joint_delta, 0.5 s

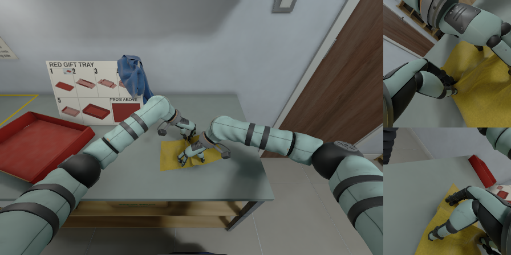R joints 72 38 -69 88 114 -63 -29, 478 -3 793, 0 2 -100, -16 99 1, 71, tips 12 -3 105, 17 81 107, 3 81 105. L joints 65 24 -39 68 99 -84 -18, 581 15 821, 1 0 -100, -16 99 0, 0, tips 13 -30 105, 22 -40 105, 5 -43 107. Torso joints 197. Base. Head 0 36. Camera 176 0 1316, 69 0 -73, 0 -100 0

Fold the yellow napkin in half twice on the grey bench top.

R497498500497499502495485t501510500i500498500m500497500 L501500500499501499500500t501480493i494510495m499508496 B500500500 E501501
